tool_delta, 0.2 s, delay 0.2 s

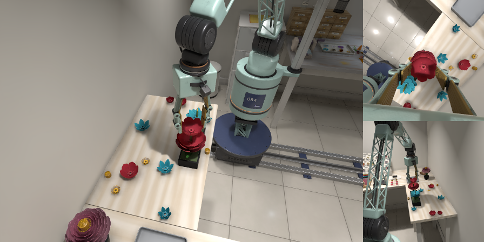R 36 568 559, 0 100 0, -96 0 -29, 84. Base. Camera 788, 0 70 71, 100 0 0

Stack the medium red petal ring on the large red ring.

R499501512500500500496
